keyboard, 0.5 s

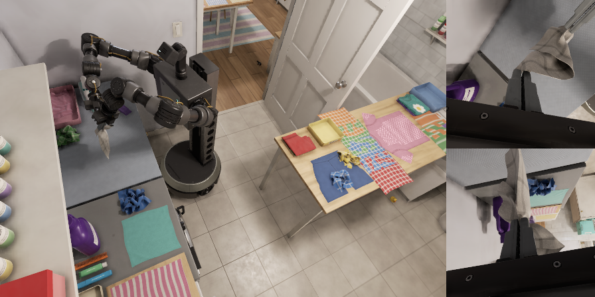R -570 1121 891, 20 62 -76, 93 11 34, 2. L -508 1022 781, -49 87 -10, 54 39 74, 2. Base. Camera 2238, 8 83 56, 100 -9 0

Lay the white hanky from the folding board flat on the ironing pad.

R> d6 f15 s11 k2 e1 l5 L> d2 r8 s2 k5 q1 l8
